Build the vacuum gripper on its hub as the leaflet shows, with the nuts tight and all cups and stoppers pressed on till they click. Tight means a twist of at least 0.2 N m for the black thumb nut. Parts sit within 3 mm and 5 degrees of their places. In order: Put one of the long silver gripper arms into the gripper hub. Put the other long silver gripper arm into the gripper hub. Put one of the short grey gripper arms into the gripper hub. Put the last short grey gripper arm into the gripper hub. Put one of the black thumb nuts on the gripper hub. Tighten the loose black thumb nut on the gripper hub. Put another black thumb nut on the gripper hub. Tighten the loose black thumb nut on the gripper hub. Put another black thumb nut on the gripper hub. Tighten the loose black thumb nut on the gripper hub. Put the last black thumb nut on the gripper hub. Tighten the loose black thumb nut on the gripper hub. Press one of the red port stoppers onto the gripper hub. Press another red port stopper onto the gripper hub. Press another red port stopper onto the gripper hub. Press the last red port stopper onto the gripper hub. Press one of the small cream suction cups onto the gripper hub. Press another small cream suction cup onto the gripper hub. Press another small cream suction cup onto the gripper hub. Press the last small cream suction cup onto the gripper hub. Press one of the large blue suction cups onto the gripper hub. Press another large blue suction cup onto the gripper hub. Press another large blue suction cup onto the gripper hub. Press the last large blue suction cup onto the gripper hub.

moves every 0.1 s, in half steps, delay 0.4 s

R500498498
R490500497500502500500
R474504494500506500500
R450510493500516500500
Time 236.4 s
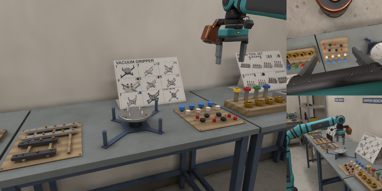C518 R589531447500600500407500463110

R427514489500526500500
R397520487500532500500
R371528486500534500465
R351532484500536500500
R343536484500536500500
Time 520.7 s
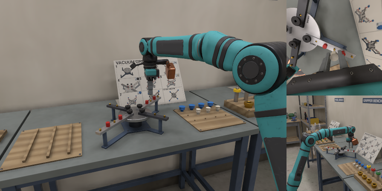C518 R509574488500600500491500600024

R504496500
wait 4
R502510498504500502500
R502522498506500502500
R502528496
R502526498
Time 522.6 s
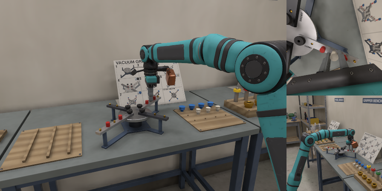C518 R509582489499600502491498600024

hold
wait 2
R502496498500500500515
R502496498500500500512
R502496498
R502496498
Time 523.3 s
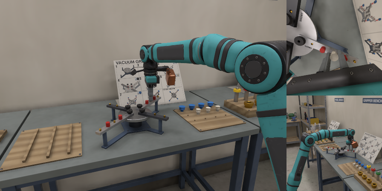C518 R509582489499600502491498600024

R502488498
R502476498
R504456498
R506438498
R532442496
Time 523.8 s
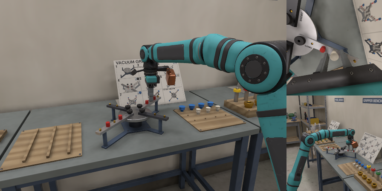C518 R510582489499600502491498600036

R574466495500502500500
R615494491500504500500
R637510491
R645516489498504500500
R645518489498504500500
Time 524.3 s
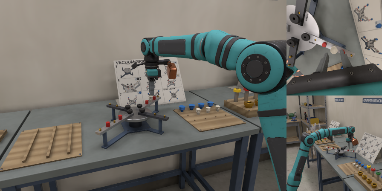C518 R512573488499600502491498600036

R645522489498504498500
R645526489500504498500
R641536491500504498500
R633546490498504498500
R613556491498504498500
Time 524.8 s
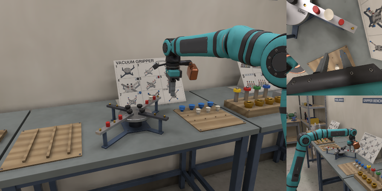C518 R536575488499600501494499600036

R587562492498504498500
R557558494
R530550496
R512536497500502498500
hold
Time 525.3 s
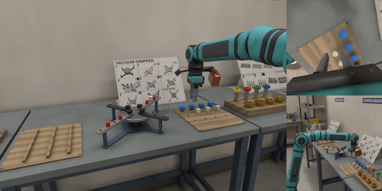C518 R566585486499600500497500600036

hold
hold
R500498498
hold
hold
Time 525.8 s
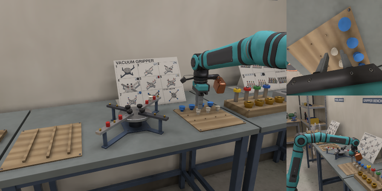C518 R572594486500600500498500600036

hold
hold
R498498498
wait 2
R498510500
R498522500500500502500
R498530500
R500530498
R500522498
R500514498
R500506498502500500500
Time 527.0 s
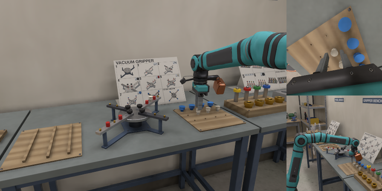C518 R571595486500600500498500600036

hold
hold
R498498498500500500464
hold
hold
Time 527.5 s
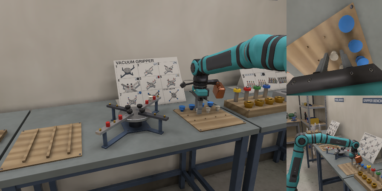C518 R571600486499600500498500600036

hold
R500496498
R500486498
R500474498
R500458498
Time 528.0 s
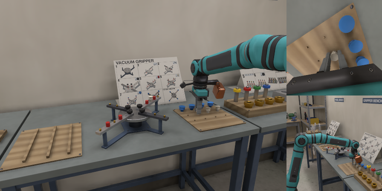C518 R571600486499600500498500600022

R500450498
R500458498
hold
hold
hold
hold
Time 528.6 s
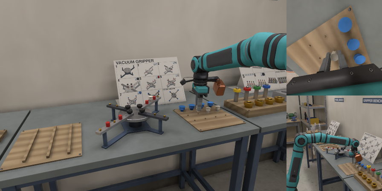C518 R571596486499600500498500600022

R496482498
R490466497500498500500
R474446494500494500500
R452434491500492500500
R417432489500490500500
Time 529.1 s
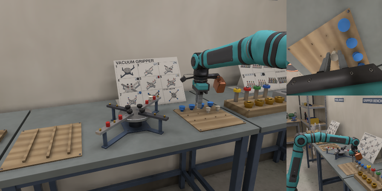C518 R571592486499600500498500600022

R385438485500490500500
R361450483500490500500
R349462480500490500500
R345472480500492500500
R343480480500492502500
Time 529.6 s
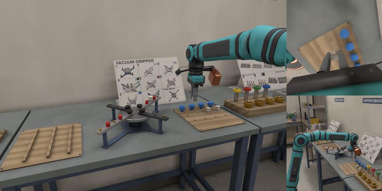C518 R562581485500600500494500600022

R341486480500490502500
R341488480500490502500
R341488480500490502500
R341490480500490502500
R343490480500490502500
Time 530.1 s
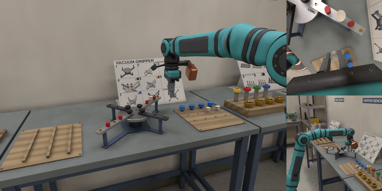C518 R532575481501600500488500599022

R343490480500490502500
R347490480500490502500
R353492481500490502500
R371494482500492502500
R391496485500492502500
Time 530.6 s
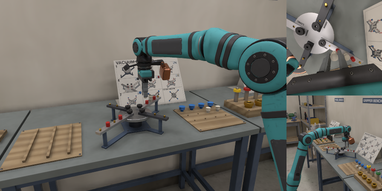C518 R499573477500600500480500598022

R425504489
R454510493500494500500
R480508497
R492504497
hold
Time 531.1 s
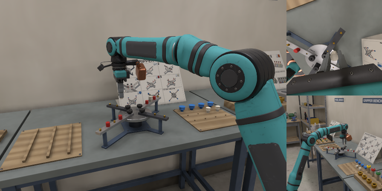C518 R471572473500600500474500597022

hold
hold
hold
hold
R504496500
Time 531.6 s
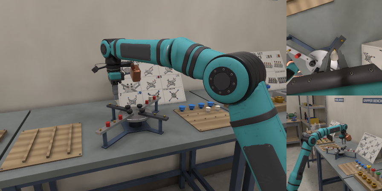C518 R467574472500600500472500596022

R506496500
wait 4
R504510498496500500500
R504520498
R504528500496500500500
R504526498
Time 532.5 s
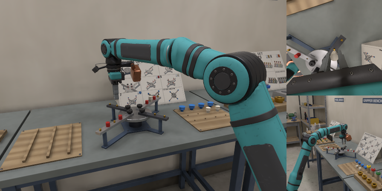C518 R467574473500600500472500596022

R504524498
R502520498
R502522498
R502520500
R502520500
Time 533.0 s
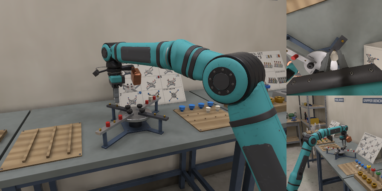C518 R468578473501600498472502596022

hold
R502506498498500500500
hold
hold
hold
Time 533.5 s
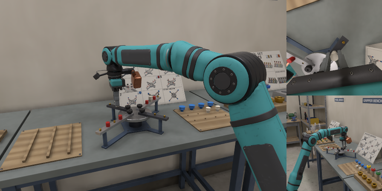C518 R467582473501600498473502596023

R504500498
R504496498
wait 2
R504496498500500500515
R504496498500500500514
hold
R502494500
R502492500
R502480500
R504464498
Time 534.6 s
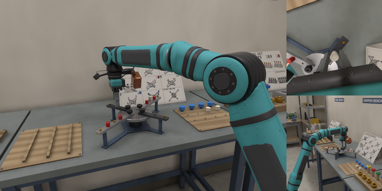C518 R468582473501600498473502596036

R508444499500502500500
R522434501500504500500
R562450506500510500500
R605474513500514500503
R639496517500520502500
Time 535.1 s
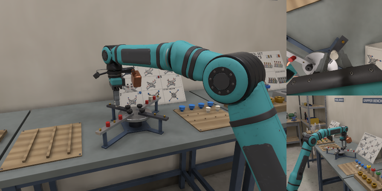C518 R468580473501600498472502596036

R651504518500522500496
R655508518502522500500
R655510518502522500500
R657510520502522500500
R657510520500522498500
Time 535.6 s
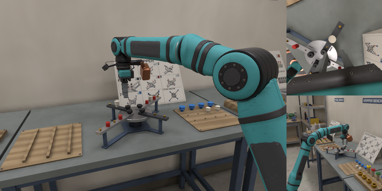C518 R481572475500600498479502598039

R657510520500522498500
R657510518500522498500
R657510518502522498500
R655508518502522498500
R655510520502522498500
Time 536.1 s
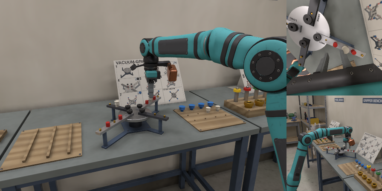C518 R513575480499600498495502600035

R655512520500522498500
R655516518500522498500
R653522518502522498500
R647530517502522498500
R637538517502522498500
